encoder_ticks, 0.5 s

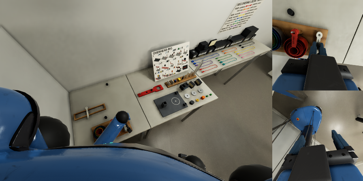R joints -1 -55 144 0 -89 1, 123 -215 174, 0 0 -100, 0 -100 0, 94. L joints -22 -22 116 -13 -85 57, 328 166 97, 22 15 -97, 57 -82 0, 12. Torso joints 835. Base. Head 12 58. Camera 97 14 927, 52 11 -85, 21 -98 0
2042,1426,3684,2048,1034,2054,94,1794,1794,3367,1904,1078,2697,12,835,0,0,2048,2184,2707

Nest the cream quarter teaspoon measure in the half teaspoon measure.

2041,1426,3684,2048,1034,2055,94,1795,1799,3328,1902,1110,2710,7,835,0,0,2048,2184,2707
